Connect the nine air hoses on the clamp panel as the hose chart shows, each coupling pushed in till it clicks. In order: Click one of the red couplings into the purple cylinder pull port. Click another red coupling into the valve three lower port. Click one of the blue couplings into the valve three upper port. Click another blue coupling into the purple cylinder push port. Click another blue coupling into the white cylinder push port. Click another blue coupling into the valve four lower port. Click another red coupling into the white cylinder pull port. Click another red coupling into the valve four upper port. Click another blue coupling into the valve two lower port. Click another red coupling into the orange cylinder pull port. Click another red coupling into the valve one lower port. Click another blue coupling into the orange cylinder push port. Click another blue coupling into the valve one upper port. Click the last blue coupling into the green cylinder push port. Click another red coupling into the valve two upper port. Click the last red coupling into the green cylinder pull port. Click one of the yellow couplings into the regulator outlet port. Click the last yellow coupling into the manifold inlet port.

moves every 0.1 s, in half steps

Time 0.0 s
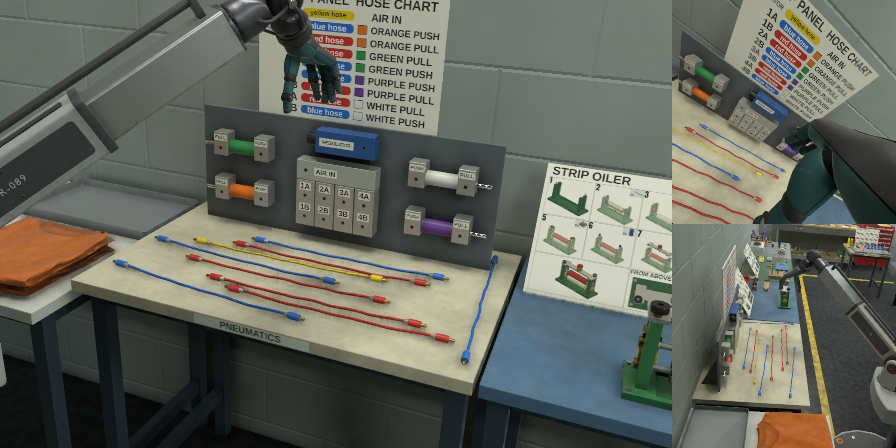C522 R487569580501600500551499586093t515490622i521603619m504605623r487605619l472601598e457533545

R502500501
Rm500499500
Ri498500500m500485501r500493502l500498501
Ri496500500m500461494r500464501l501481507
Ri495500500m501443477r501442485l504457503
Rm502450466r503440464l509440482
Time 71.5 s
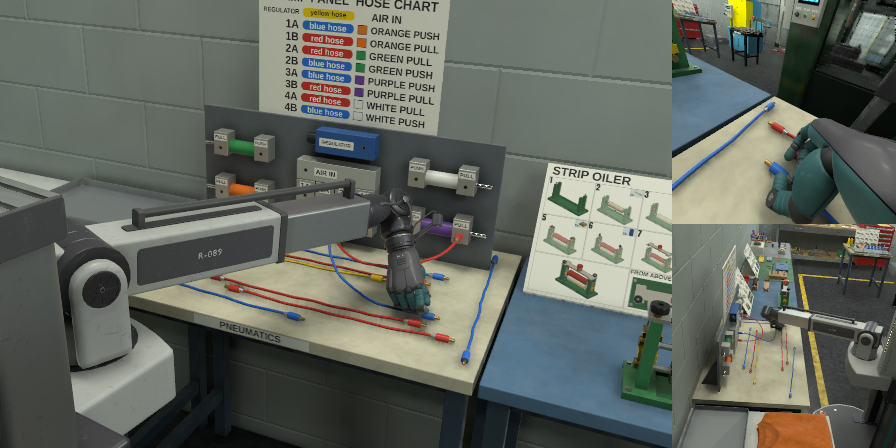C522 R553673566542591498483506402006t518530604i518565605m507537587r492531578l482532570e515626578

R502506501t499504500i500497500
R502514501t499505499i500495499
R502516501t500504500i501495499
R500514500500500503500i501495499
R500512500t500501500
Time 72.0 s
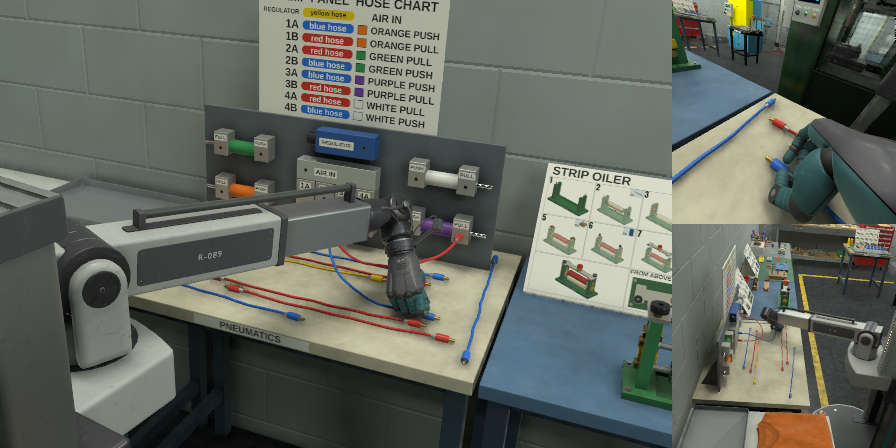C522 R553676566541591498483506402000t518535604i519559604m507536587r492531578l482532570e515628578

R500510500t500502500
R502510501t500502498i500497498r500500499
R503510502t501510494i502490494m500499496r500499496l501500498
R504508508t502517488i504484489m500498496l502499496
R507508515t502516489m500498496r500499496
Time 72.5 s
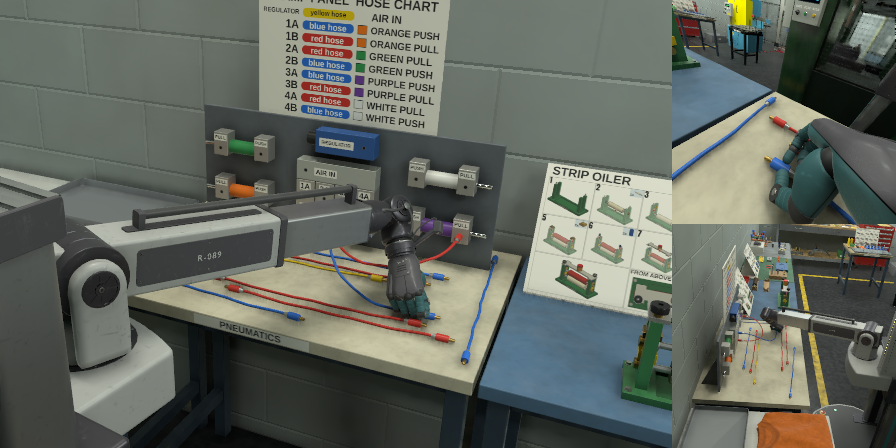C522 R553677567541591498483505402000t518535605i519558603m507535583r492531575l483531567e516629579

R509508521t502515490i503486491m500498496r500499496l502500496
R509506521t501514490i503487492m500498496r500499496l502500496
R507506515t500513490i502489494m500499496r500499496l501499496
Rt500512491i502490495m500499496r500499496l501499496
Rm500499496r500499496l500499496
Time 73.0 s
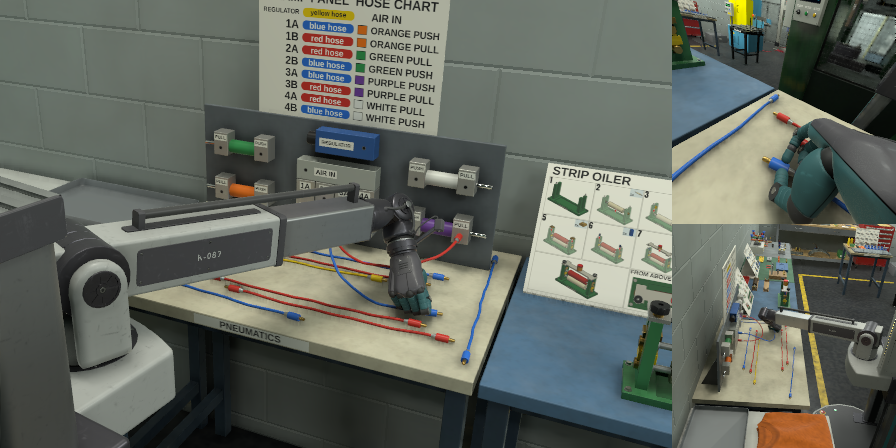C522 R554677570541591498483506402000t519536605i521558603m507533577r492529570l484530561e517629582

Rt500510492i500490495m500499496r500499496
Rt500509494i499491496m500499497l500500499
R504502501t500504497i499496498m501500500r500501500
R502496501t500499500i500500499m500501502r500501502l500500502
R502492501i502500499
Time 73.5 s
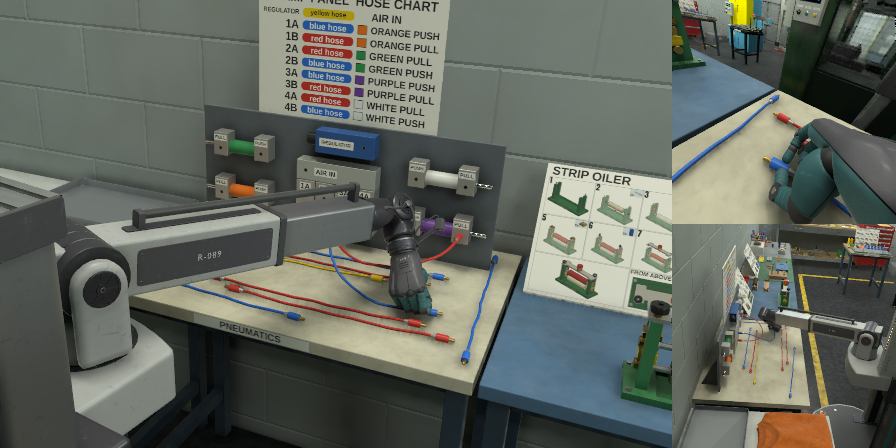C522 R554676570541591498483506402000t519535605i520558603m507532576r492529569l483530560e517629582

R502488501t500498500i501501500r500500501
R500488500t500498500i501502501m500500502r500500501l500500502
R500486500t500495501i499506502m500502506r500501503l500500502
R500490500t499496500i498506501m500502508r499501506l499502505
Ri497504501m499503507r499501506l499502505
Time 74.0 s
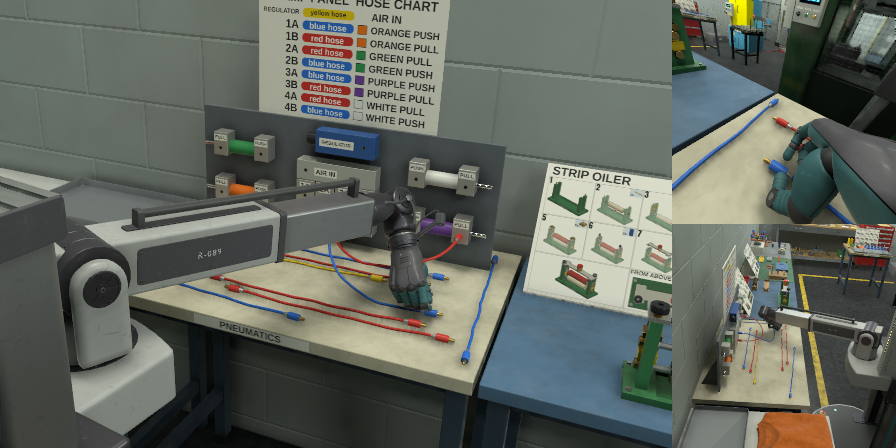C522 R554674570541591498483506402004t518530605i520564604m507534583r492530574l482531564e517626582

R502498501t499499499m499502505r499501504l500502507
Rr500501502l500501505
Rr500501501l500501504
hold
R500494500
R500476500500504500500
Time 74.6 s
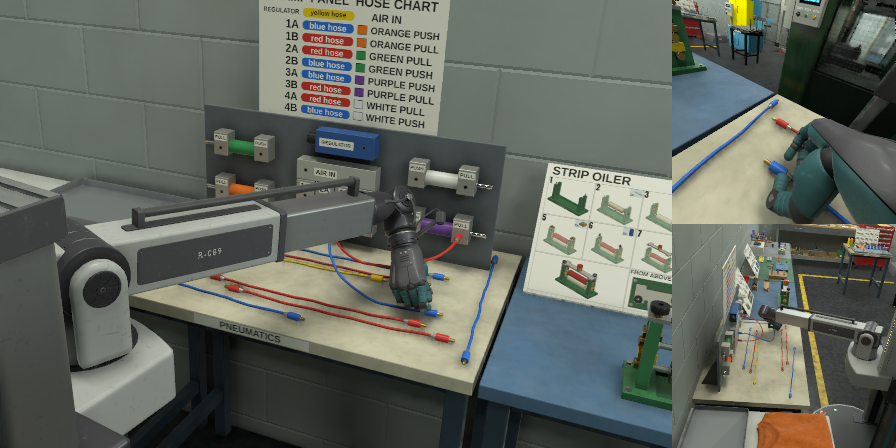C522 R554672570541591498483506402006t517530604i518565605m506536586r491532578l482532570e517626582

R500466500500510500500
R502476501500518500500
R503498502498518499500
R503522502498512499500
R502532501
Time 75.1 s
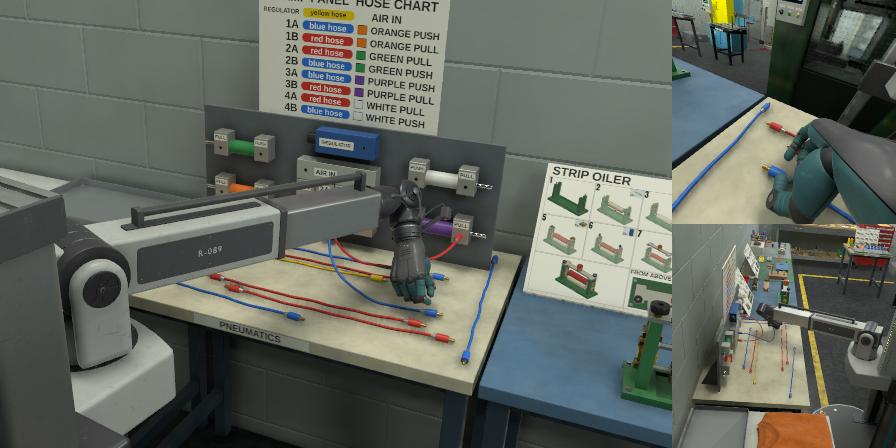C522 R555671570541591493471505404006t517530604i518565605m506536586r491532578l482532570e520623584

R500522500
hold
hold
R501516498501492498500
R501530496500484497500
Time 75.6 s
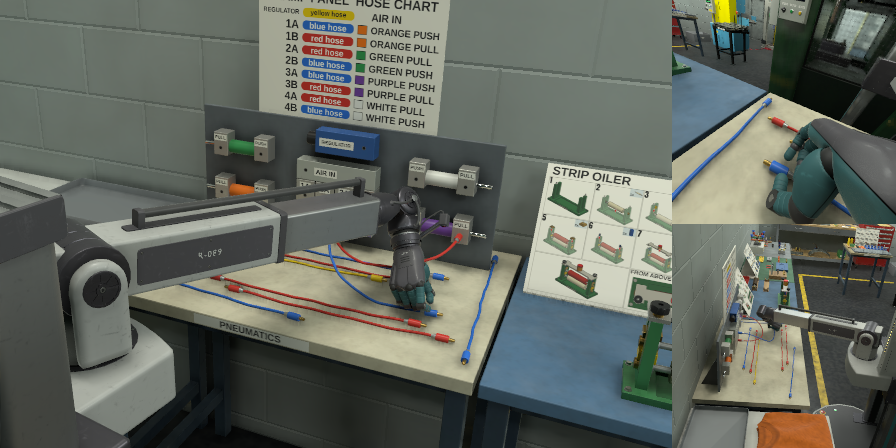C522 R555675569541591495475506403006t517530604i518565605m506536586r491532578l482532570e520627583

R499534494500486497500
R500528497501492498500
R501518498
R502514501i499502502
hold
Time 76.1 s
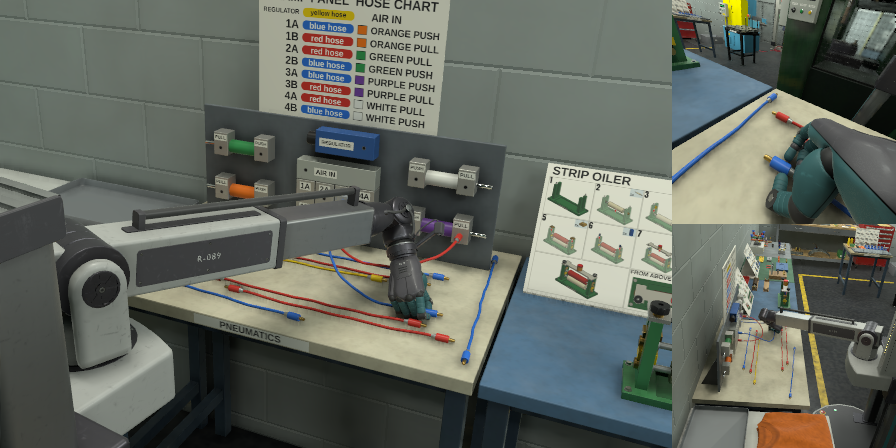C522 R555679569543590497480506402005t518530604i519563603m506536586r491532578l482532570e517631581

Ri498503503
Ri498504504
hold
R502512504500500500500t500502500i499502503
Rt500505501i500498502
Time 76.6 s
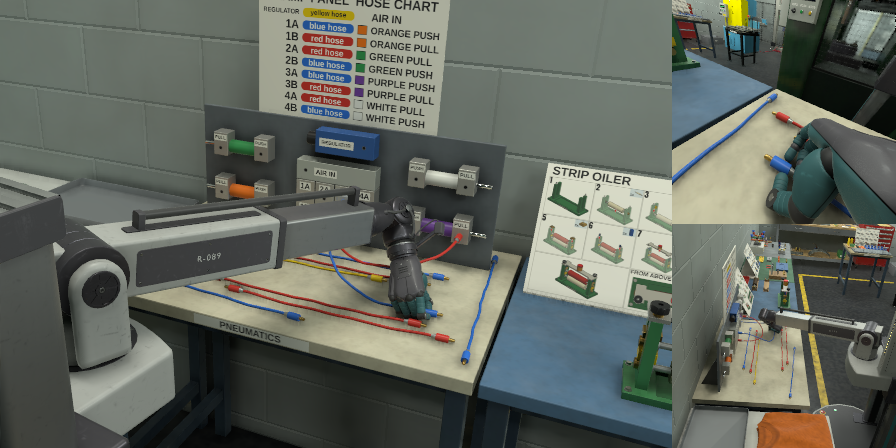C522 R555679569543590497480506402004t518531603i519563603m506536586r491532578l482532570e517631581

hold
Rt500504501i500497502
R502512501t499500500i499501502
Rt500510495i501492496m500500498r500499497l500500499
Rt501520488i503483489m501498496r500499496l501499496
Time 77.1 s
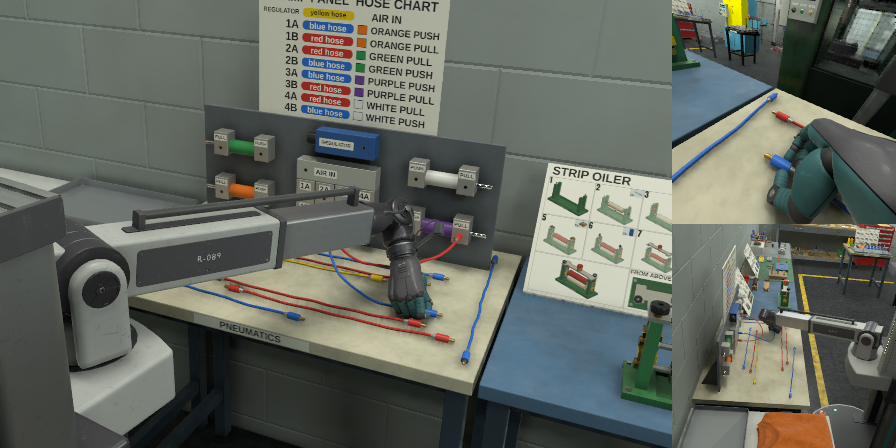C522 R555679569543590497480506402000t519534602i519559602m506536585r491531577l482532569e517631581

Rt503527483i505478483m501498496r500499496
Rt503527483i506478483m500498496r500499496l502499496
Rm500498496r500499496l502500496
Rt502526482i505478483m500499496r500499496l501500496
Rm500499496r500499496l501499496
